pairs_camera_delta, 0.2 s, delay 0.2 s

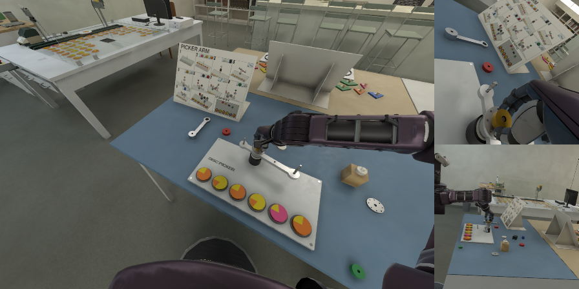R 152 8 518, 0 64 77, -12 -77 63, 21, tips 11 23 104, 20 56 105, 5 56 105, -8 35 48, -18 34 43. Base. Camera 513, 0 -63 -78

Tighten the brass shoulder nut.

position x=+0 y=-1 z=+0 rotation rx=+0.3 ry=+4.5 rz=+5.3 grip=-15 thumb thumb_x=+6 thumb_y=+19 thumb_z=-6 index index_x=-1 index_y=-10 index_z=-3 middle middle_x=+0 middle_y=-8 middle_z=-3 ring ring_x=+0 ring_y=+0 ring_z=+0 little little_x=+0 little_y=+1 little_z=-1 | base forward=+0 left=+0 turn_left=+0.0
